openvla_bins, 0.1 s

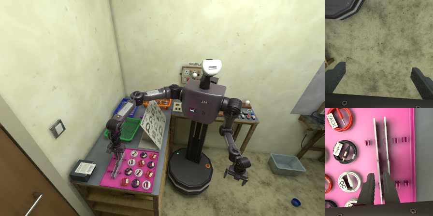R -316 357 1065, -2 88 48, -99 -8 11, 13. L 507 514 1057, 0 80 59, 89 27 -37, 110. Base. Camera 1818, 0 -81 -59

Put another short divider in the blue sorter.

128 130 128 128 127 128 31 128 128 128 128 128 128 255 128 128 128
